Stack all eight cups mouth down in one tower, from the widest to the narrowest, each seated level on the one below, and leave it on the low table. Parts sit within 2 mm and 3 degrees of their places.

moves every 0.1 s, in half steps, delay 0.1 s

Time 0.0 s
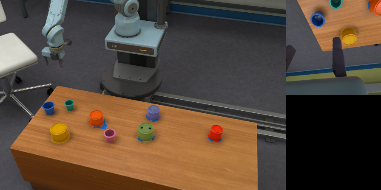C542 R400731558500600500597500474072e422626615

hold
R512506496500498500500
R534516489500496500500
R557526479500492500500
R574532472500490500500
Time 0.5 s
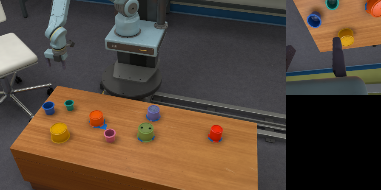C542 R405733556500600500597500476072e424626614

R584538469500486500500
R587540468500484500500
R588540469500484500500
R590540470500482500500
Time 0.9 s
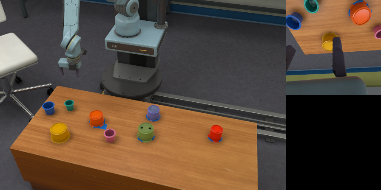C542 R424742549500600500599500487072e430628604

R589540467500480500500
R587540466500478500500
R589538467498478499500
R591540468498478499500e541530453
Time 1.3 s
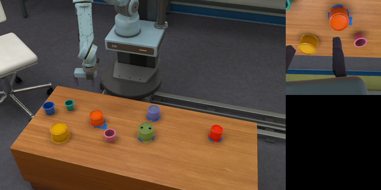C542 R443751542500600500600500503072e439633593

R588540469500478500500e543534454
R589540467500478500500e550536452
R589540467500478500500e553536456
R588540469500478500500e552538457
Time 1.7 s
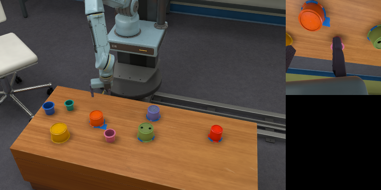C542 R463759535500600500598500519072e449640582

R591540468500478500500e554542458
R589540467498480499500e557544461
R587540468498480499500e557546466
R588540469499482502500e559548468
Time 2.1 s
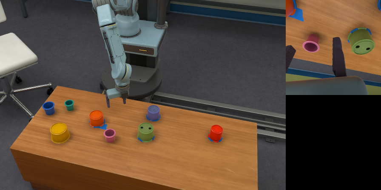C542 R483769528500600500594500535072e461650573

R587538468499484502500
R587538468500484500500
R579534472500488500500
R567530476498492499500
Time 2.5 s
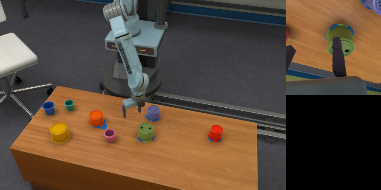C542 R502777522500600501588500547072e473661567

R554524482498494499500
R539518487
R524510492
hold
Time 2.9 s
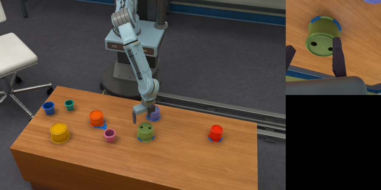C542 R512782518500600500587500550072e482669564

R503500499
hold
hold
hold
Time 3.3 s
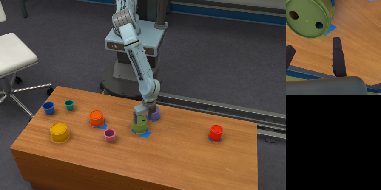C542 R513782518500600500587500550072e483670564

hold
R497496501500498500500
R493476506500494500500
R487458517500488500500
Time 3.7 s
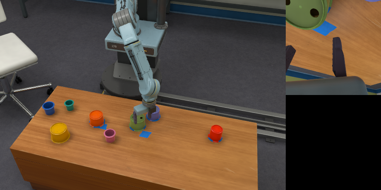C542 R513781518500600500586500551072e483669564

R469466542500478500500
R451492563500472500500
R450514567500474500500
R458526557502478501500
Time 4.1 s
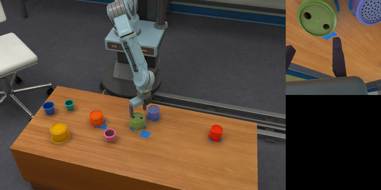C542 R505776528500600499577500564072e477659567

R468528546502486501500
R476522531
R487512517
R496504505500500500500
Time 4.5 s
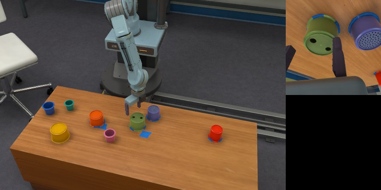C542 R499782537500600500571500570072e475658568

hold
hold
R503510497
R507522494
R510526491
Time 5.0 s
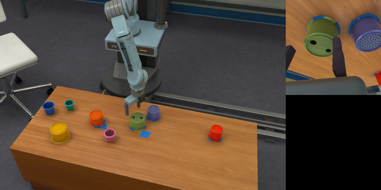C542 R499782537500600500571500571072e475659567

R511522487
R514516486
R517508483
R520504482
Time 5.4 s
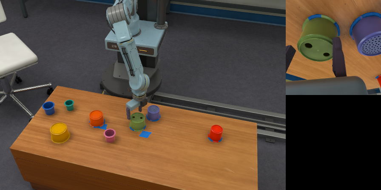C542 R501787534500600500571500571072e477664566

R517504483
hold
R503500499
hold
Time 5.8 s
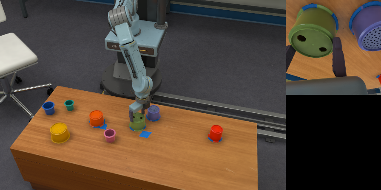C542 R504788531500600500571500571072e478667565

R500500500502500501494
hold
hold
hold
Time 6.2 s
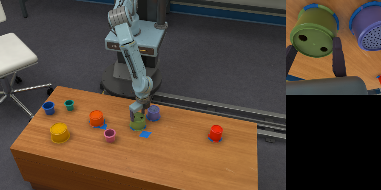C542 R504788531499600501571500571068e478667565

hold
hold
R500474500
R500446500
R500418500498504499500e479438522
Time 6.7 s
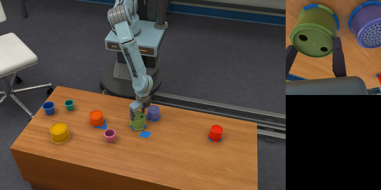C542 R504784531500600501571500571067e478665565

R496406500500508500500e474428529
R475406497500512500500
R452418493500514500500
R422444490503516499500
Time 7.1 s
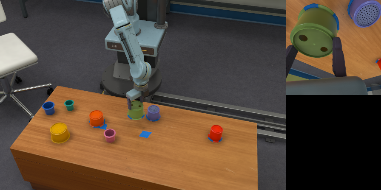C542 R501765531500600500576500565067e473650571

R403468485503516499500
R395488484500518500500
R394496486500518500500
R394500486500520500500
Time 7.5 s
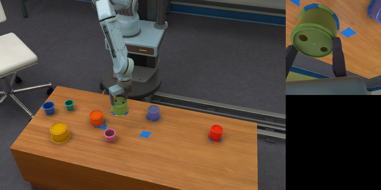C542 R480758528500600501584500555067e460645576

R392500486500522500500
R394500486499520502500
R390500487499522502500
R394500486500522500500e441522514
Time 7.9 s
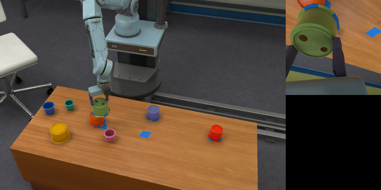C542 R456758524500600501591500541067e447647579

R392500486500522500500e441526514
R392500486500522500500
R392498486500520500500
R394500486500520500500
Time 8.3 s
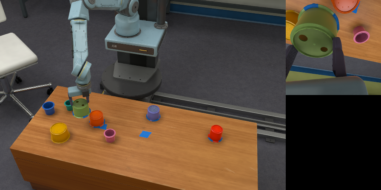C542 R433758521500600501597499525067e434652582

R395500484499520502500
R395500484499518502500
R394502486500516500500
R396508487500514500500
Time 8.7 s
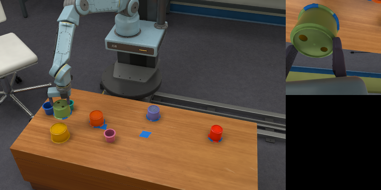C542 R409758518500600501599500511067e426660584

R400514487499514502500
R417524488499512502500
R437534492500508500500
R460538494500504500500
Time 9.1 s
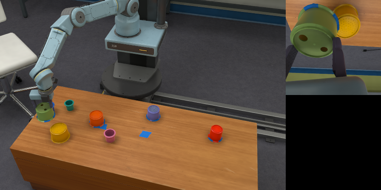C542 R389762515500600501600500502067e420675583

R480534497
R494522498
hold
hold
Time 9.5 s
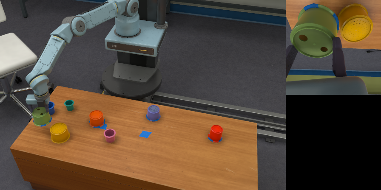C542 R386769515500600501600500501067e419686582

hold
hold
R524500488499500497500
R550502476498500495500
R565502469496500492500
